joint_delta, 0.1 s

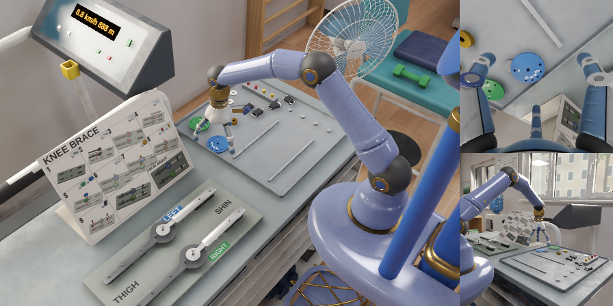R joints 0 44 11 77 -9 59 -92, 615 59 69, 1 0 -100, -24 97 0, 140, tips 0 -78 147, 68 39 147, -68 39 147. Torso joints 538. Base. Camera -123 888 1138, 44 -53 -72, -76 -65 1

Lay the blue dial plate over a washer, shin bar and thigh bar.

R497513490488506498530485t500510500i492496499m508496499 B500500500
